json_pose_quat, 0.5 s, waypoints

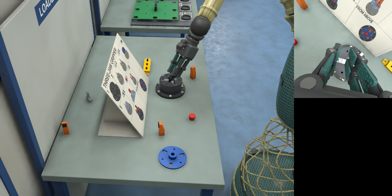R 685 56 138, 39 31 -87, 62 -78 0, 21. Base. Camera 571 1237 944, 16 -76 -63, -98 -20 0
{"arm": {"position": [0.685, 0.056, 0.138], "rotation": [0.086, -0.913, -0.317, -0.243], "gripper": 0.021}, "base": [0.000, 0.000, 0.000]}

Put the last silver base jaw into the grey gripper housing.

{"arm": {"position": [0.687, 0.056, 0.258], "rotation": [0.086, -0.913, -0.317, -0.242]}}
